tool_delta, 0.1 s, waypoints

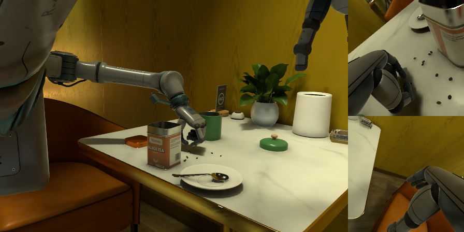R 233 10 445, 0 100 0, 95 0 30, 93, tips 15 -10 122, 21 103 119, 4 105 123, -13 105 119, -28 102 98. L 53 294 906, -5 100 -3, -80 -2 59, 0, tips 18 -36 103, 19 -60 104, 6 -37 87, -8 -31 78, -18 -32 70. Camera 1058, 0 21 98, 100 -2 0

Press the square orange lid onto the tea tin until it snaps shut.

R500500500t500500500 L499500511500500500502t500503501i499497501m500501500r500500500l500500499
